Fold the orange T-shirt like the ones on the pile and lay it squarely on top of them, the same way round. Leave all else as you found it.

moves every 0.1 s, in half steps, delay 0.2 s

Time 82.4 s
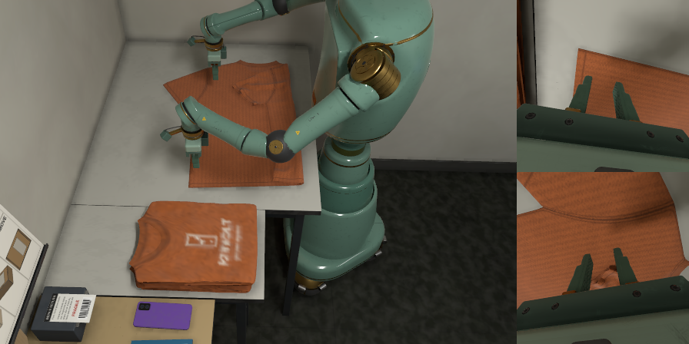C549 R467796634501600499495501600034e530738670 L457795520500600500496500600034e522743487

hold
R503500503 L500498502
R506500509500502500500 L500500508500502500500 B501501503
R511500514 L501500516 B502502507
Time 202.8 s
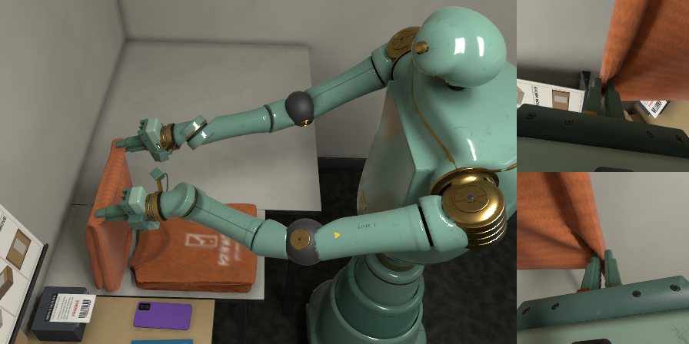C549 R416732476404528503472404501007e536720501 L416733420404528502528596499007e530706384

R533506499 L535506499
R537506500 L538506498
R541506500 L538504498
R541506500 L538504498
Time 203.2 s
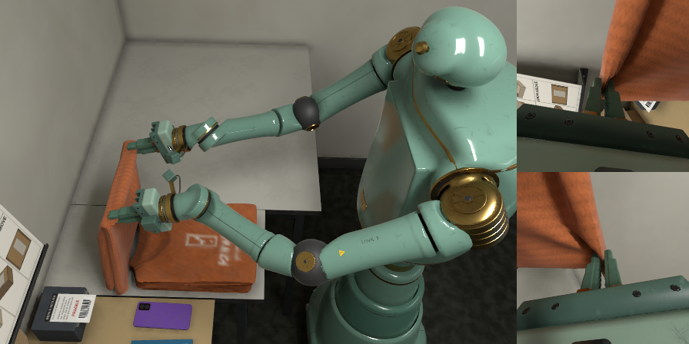C549 R422733475404529502471404500007e541727503 L422734420404528502527596499007e533712376

R539506500 L538508498
R538510498 L538512498
R538516498 L536516498
R537520500 L535520499
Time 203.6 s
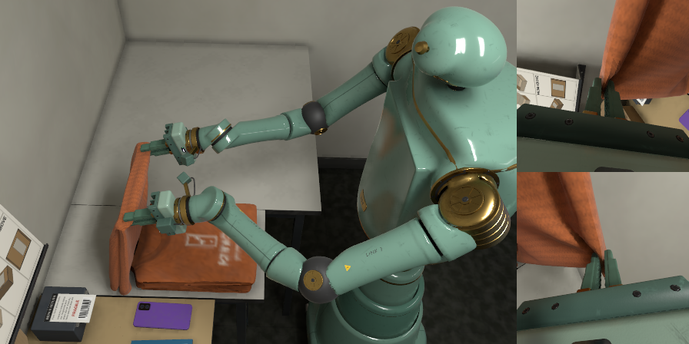C549 R430735475404529502471404500007e548734506 L430736420404527502527596499007e537718370

R535524501500500500500 L535526499
R535528501500500498500 L535530499500498500500
R535532501 L535532501500500498500
R533532501 L535532501
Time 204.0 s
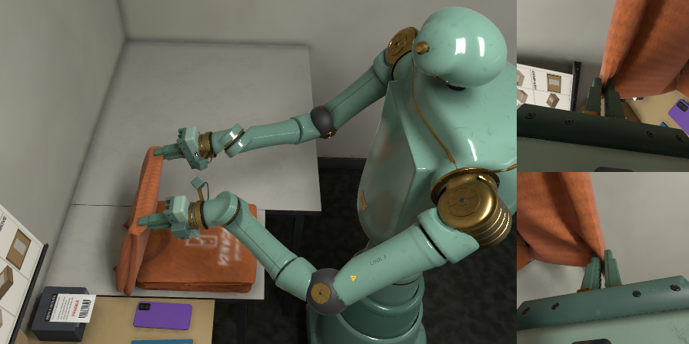C549 R439740475404529502471404500007e554739508 L439741419404527502527596499007e542723367

R533532499 L536534498
R535532499500500498500 L534532497
R535530499 L535528499500500498500
R535530499 L535530499
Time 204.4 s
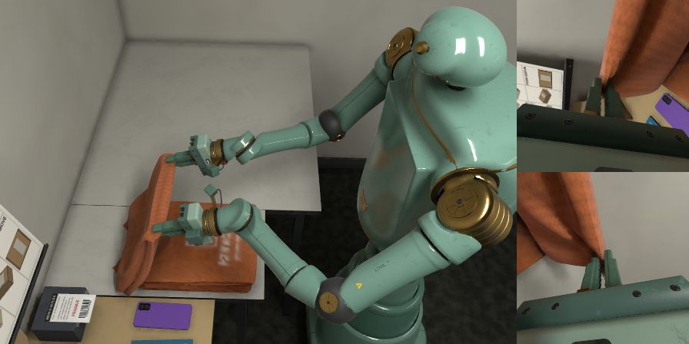C549 R446747475404530502470404500007e561743509 L446748420404529502529596499007e547728365

R534530497 L534532497
R534532497500502498500 L532532497
R535532499 L532532497
R535532499 L533532499500500498500
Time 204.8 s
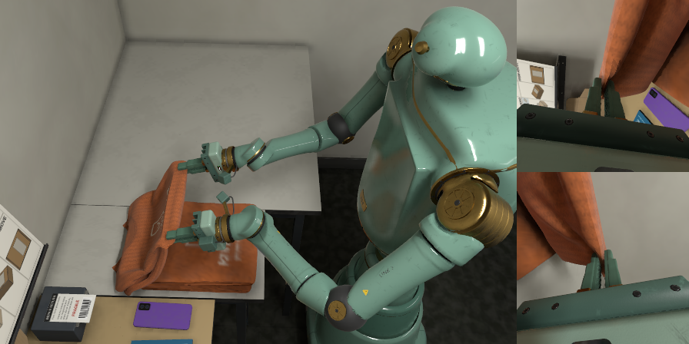C549 R454754475405531502469405500007e568747510 L454755419405530502530596499007e552733363

R535532499500500500500 L533532499
R533532501500500498500 L533534499
R533532501 L533534499
R533532499 L533532499498500498500e517510494
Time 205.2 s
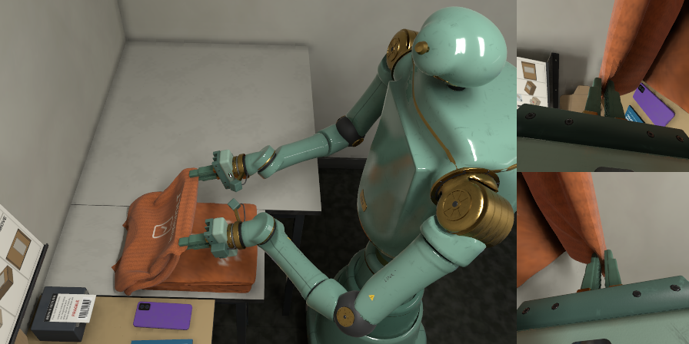C549 R461761475405532503468405501007e575749510 L461762419405531502531595500007e557736361

R533532499 L533532499e517508492
R531532500500500498500 L530530498500500498500
R531532500 L533532499
R531530500 L531530500
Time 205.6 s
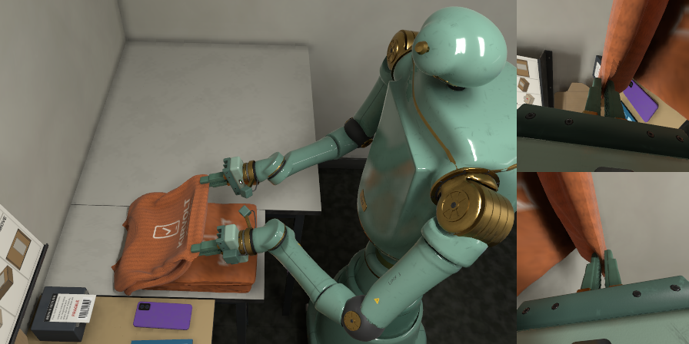C549 R468768475405532503468405501007e582751510 L467769419405531502531595499007e562739360

R531532500500500498500 L529532500
R529530500 L527530500500500498500
R527528500 L529530500
R527528500 L527528500
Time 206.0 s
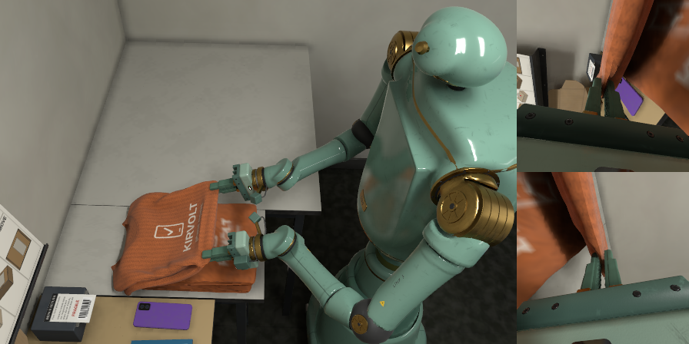C549 R475775475406534503466406501007e588752511 L474776419405532502532595499007e566742360

R526528499500500498500 L527528500
R526528499 L527526500498500498500
R524526499 L527526500
R525524501500500498500 L524522499500500498500
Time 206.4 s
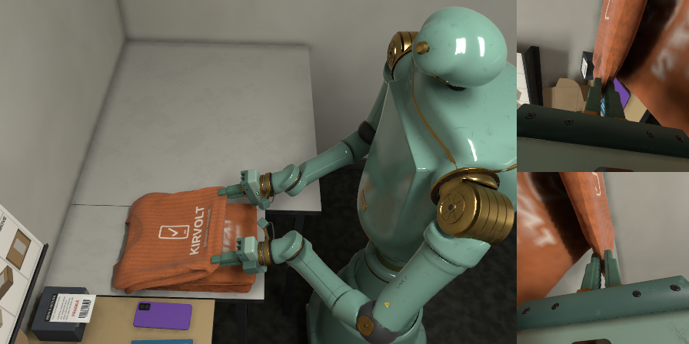C549 R480781475406535503465406501007e593753510 L480782419406533502533594499007e570744360

R525522501 L524522499
R524522499502500498500 L524520499500500498500
R522520499 L520518500
R514510499500500498500 L512512499
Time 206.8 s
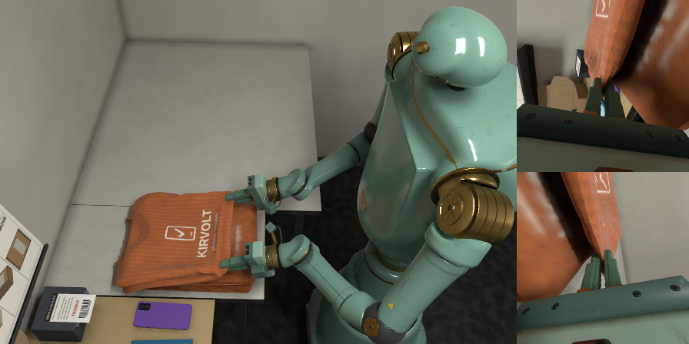C549 R485787475407536503464407501007e597753510 L485788419406535502535594499007e574745361

hold
R500500500
L502498500
Le493496497
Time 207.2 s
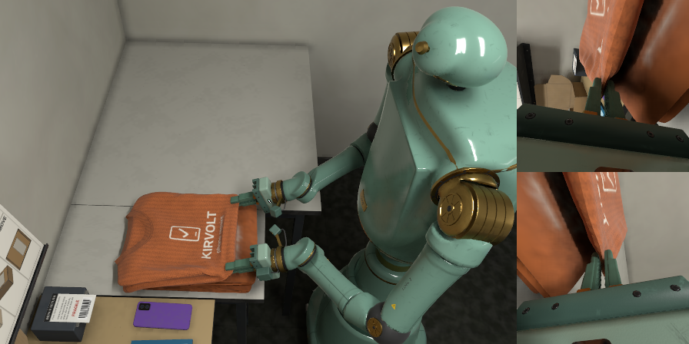C549 R488789475407537503463407500007e599753510 L488791419406535502535594499007e576746361

hold
hold
L500500500
hold
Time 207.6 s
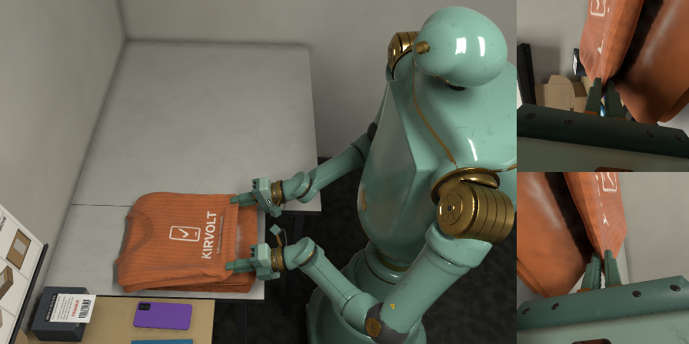C549 R488790475407537503463407500007e599753510 L488790419406535502535594499007e575746360

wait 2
R506502501500502500500 L506500499500500498500
R513504501 L510502498
R516504501 L514504497
R518504498 L516506499
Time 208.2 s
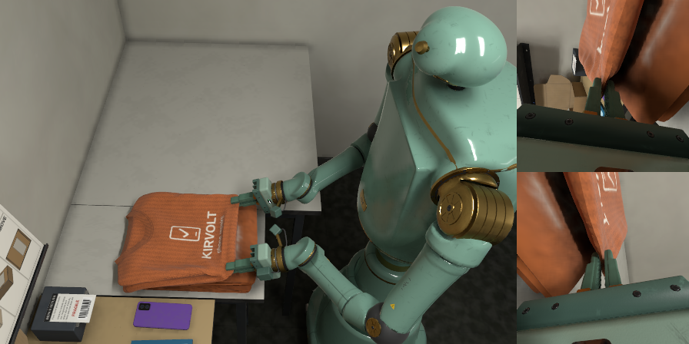C549 R488790475407537503463407500007e600753509 L488791419407536502536593499007e575746360

R520506498 L518506500
R522506499498502500500 L520506500
R522506499 L522508499
R522508499 L524508499
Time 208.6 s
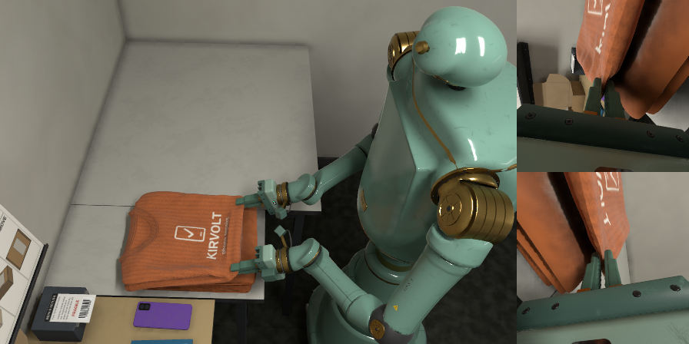C549 R493791475407537503463407501007e603753509 L492792419407536502536593499007e577746360

R520506500 L524506499
R520506500 L522506499
R520506500 L520504500
R519504502e512498510 L518504500
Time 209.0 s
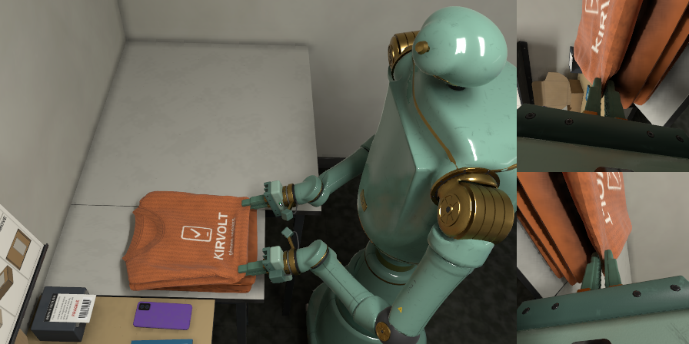C549 R497793474407537504463407501007e607753509 L496793419407536502536593499007e580747359

R516502501 L516502501
R515502501 L512502499
hold
L504500499
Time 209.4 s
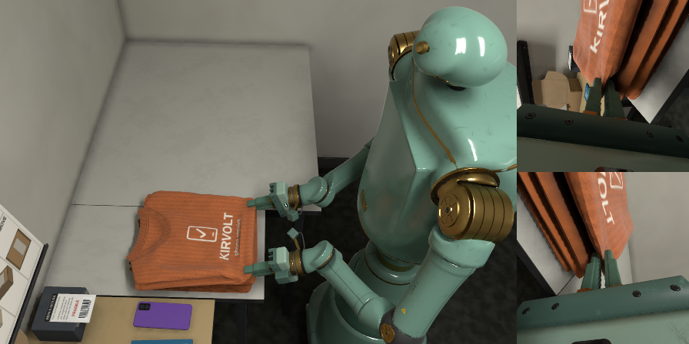C549 R501794475407537504463407501007e609753510 L500794419407536502536593499007e583748358

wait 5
R500500500
hold
hold
hold
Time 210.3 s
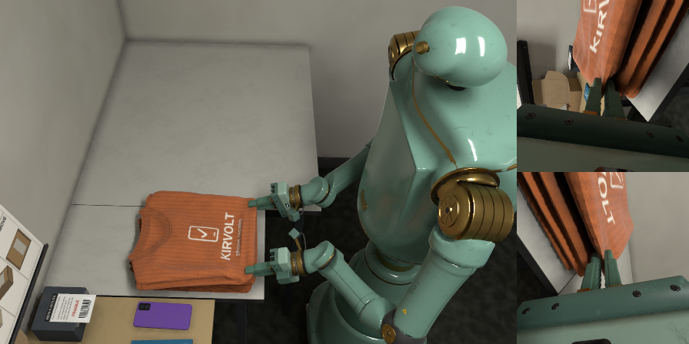C549 R501794475407537504463407501007e610753510 L501795419407536502536593499007e584748358

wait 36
R502498500 L502500500498502500500
R506498499502498500507 L504500499498504500507
R504496499 L504496499
R500492500500500500517 L502494500500500500510
R498490500 L500492500500500500500
R496492501 L498492500e491496494
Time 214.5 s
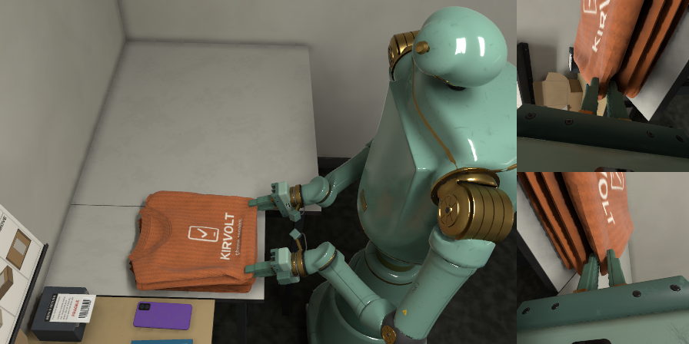C549 R502794474407537503463407500014e610752511 L501794419407536504536593498014e584747357

Le469488488
R500498500 Le448478486
Le438474489
Le439470492
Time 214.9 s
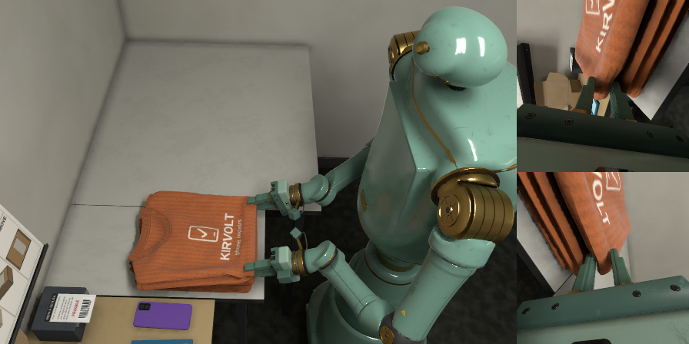C549 R502792475407537504463407501024e611752511 L501793419407536504536593498024e581746356

Le438470497
Le439468503
Le440468509
Re495500507 Le447468511
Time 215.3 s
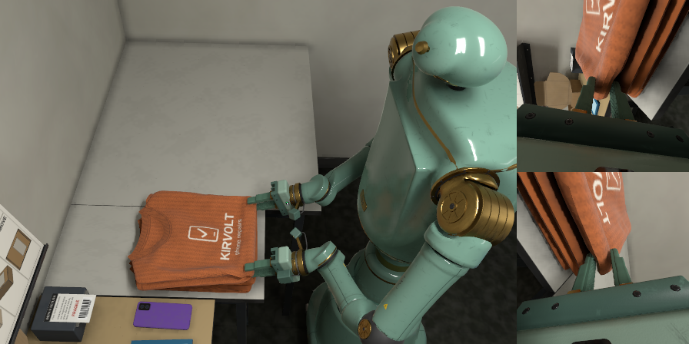C549 R502792475407537504463407501024e611752511 L501793419407535504535594498024e568740354

Re474498534
R500498500e453494559
Re440490564
R500500500e435486559
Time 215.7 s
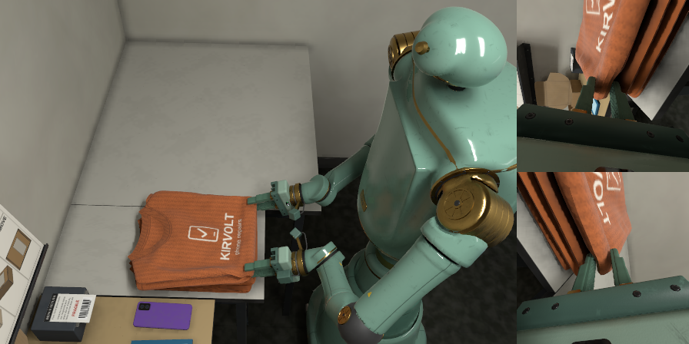C549 R502792474407537504463407501024e608752514 L501793419406535504535594498024e558735355

Re432484553
R500500500500500500500e430480546
Re430476537
Re429474531
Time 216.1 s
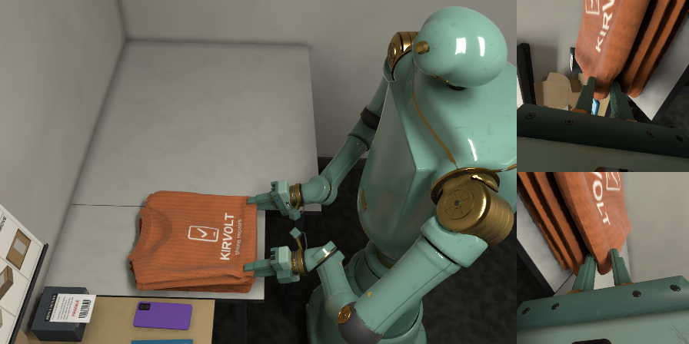C549 R502792474407536504464407501024e595750527 L501793419407536504536593498024e558735355

Re428472526
Re428472517
Re429470511
Re429468505
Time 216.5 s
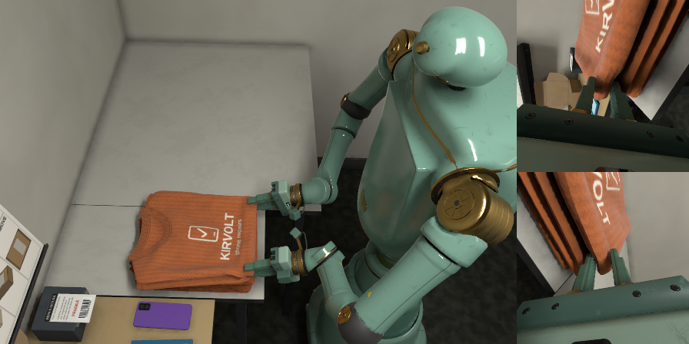C549 R502792475407536504464407501024e580744533 L501793419407536504536593498024e558735355

Re432466498
R500500498e433464492
R503500497500500500505e442468488 L504498499500500500505
R512496499e472484496 L512498499
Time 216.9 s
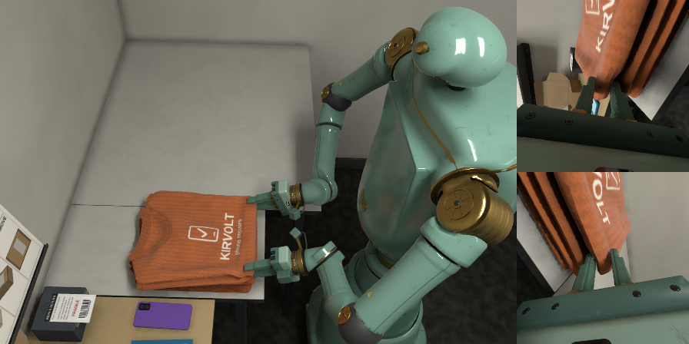C549 R502792475407536504464407501024e565737535 L501793419407536504536593498024e558735355

R524494499500500498497 L524496499500500500497
R536494498 L537494500
R545494499 L545494499e516506490
R546494496500500498500 L545492499500500498500
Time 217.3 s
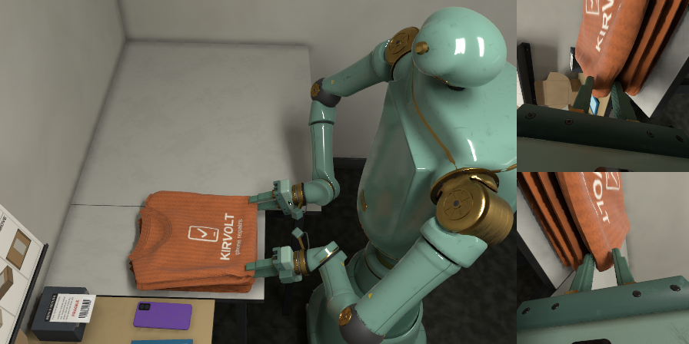C549 R503791475407536504464407500029e558733534 L503793419407536504536593498029e559735354

R542490495499500496500 L541488500501500494500
R528480498500500490500 L529480502500500490500
R516468501501500485500 L519470502499500486500
R510462500501500484500e492482520 L513464501498500482500
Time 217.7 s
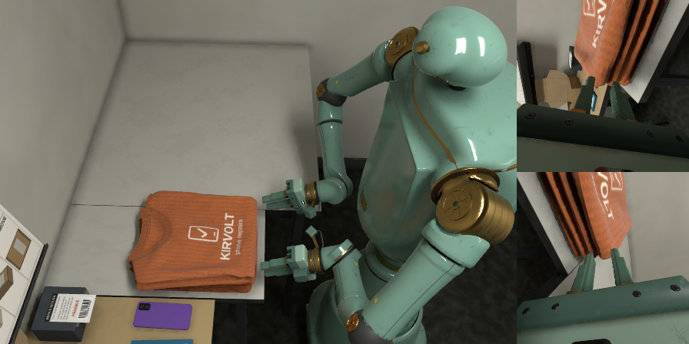C549 R513790474408538503462407501026e563735536 L512791419407537504537593498026e563736352

R508460500498500482500e490480521 L510460500498500480500
R508456500497502478500e492480520 L506454499500498480500
R506452501499502478500e492480520 L502450498499498478500
R500448500499500476500e487480517 L500446500499500476500
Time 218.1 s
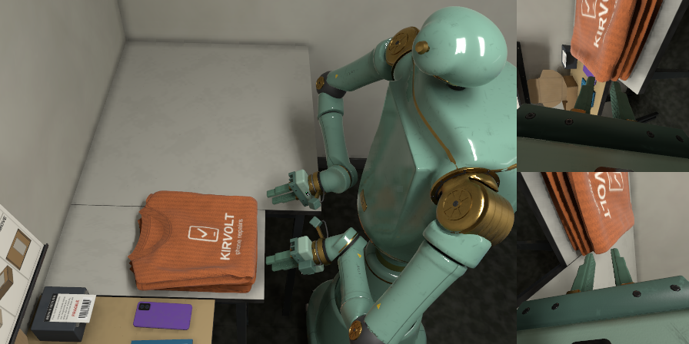C549 R517782474413550503450413501026e562732541 L516783419413550504550587497026e563734347

R494446501499500476500e485478515 L496446501499500476500e480482492
R490442500499500476500 L490444502499500476500e475480499
R488440501500500473500 L486442501499498474500e475480505
R484440499500500473500 L484440499499498474500
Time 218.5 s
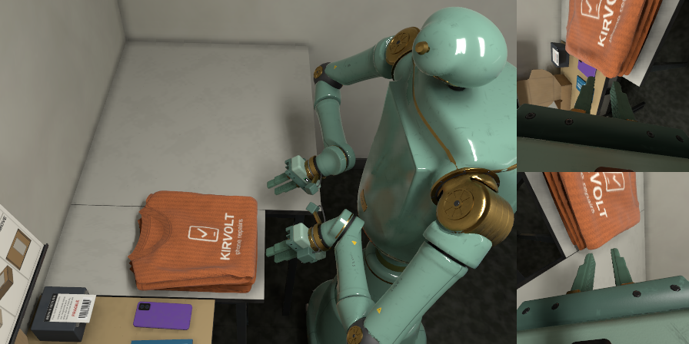C549 R517771475424564503436424502026e559727545 L517772419423564503564577497026e560730344

R482440500499500474500 L482438502499498474500
R482440500499500474500 L482440504499500474500
R482442500499500474500 L482442502499500474500e452460514
R482444500499500476500 L482444502499498476500e448450513
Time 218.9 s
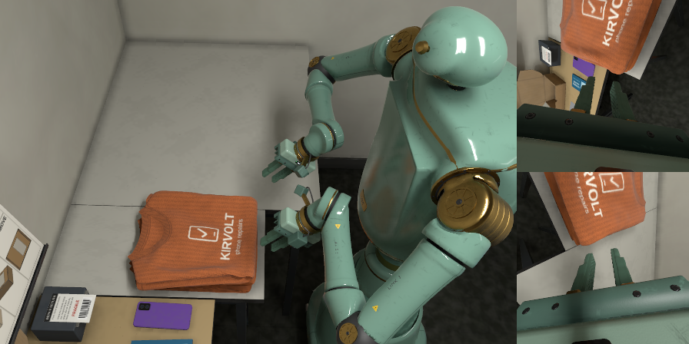C549 R513758475438578502422438501026e554722545 L513758419437578502578563497026e554726346

R480446502499500478500 L480448500499498478500
R478448501499500478500 L480452500499498478500
R479452498500500480500 L482454500497500478500
R479456498500500482500 L481458498498500482500
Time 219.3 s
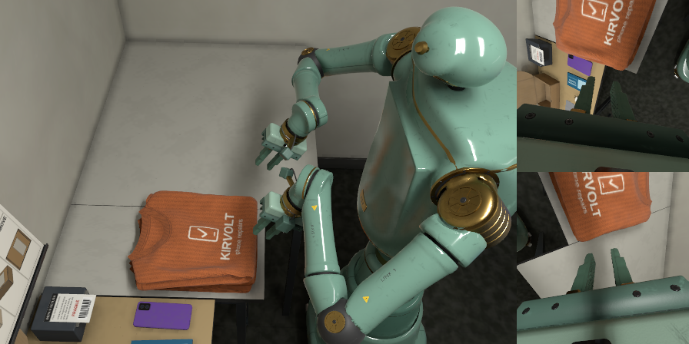C549 R509746475453588502412453501026e546714544 L509746419452588502588548497026e544717348

R484464499501500484500 L483464497499500486500
R492480500 L492480500500500492500
R498494500500500498500
hold
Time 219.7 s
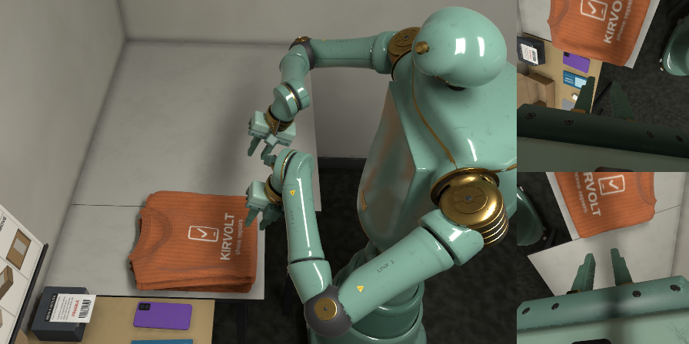C549 R505737475466594502406466501026e539704542 L505737419465594501594535497026e538707350

hold
R486494509499494506505 L486492493499504506505
R471488516499488513500 L470486486501510512500
R464486522499484515500 L464482483501516516500
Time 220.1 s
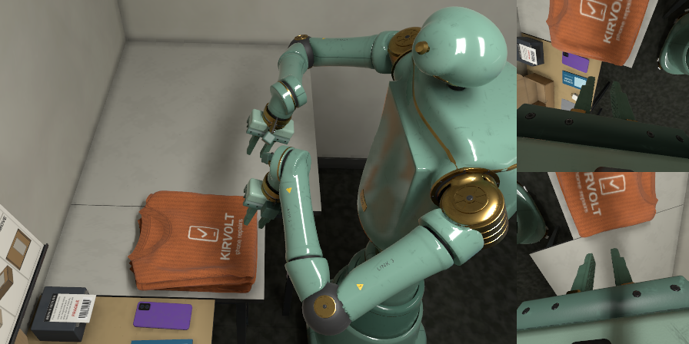C549 R504736475467594502406467501026e539703542 L504736419466594501594534497026e537706350

R460484525499482516503 L462480484502518518503e521524485
R456482526498480519500 L457480482504520518500e523526485
R454482524496478519503 L455480481504520518504e523522481
R452478526496478521500 L453478481504522520500
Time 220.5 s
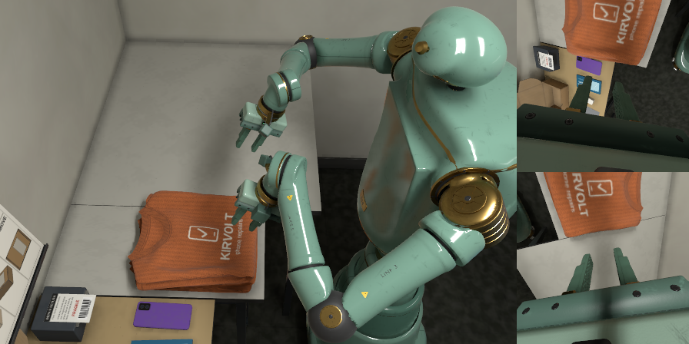C549 R497733479458590497410457491034e543706546 L497733415456590506589544488034e540709347

R452476526496476521504 L451476482507524521503
R450476525494476522500 L451474480507526521500
R452478523494474522503 L451476480508526521503
R451478519492472520500 L450476484508526521500
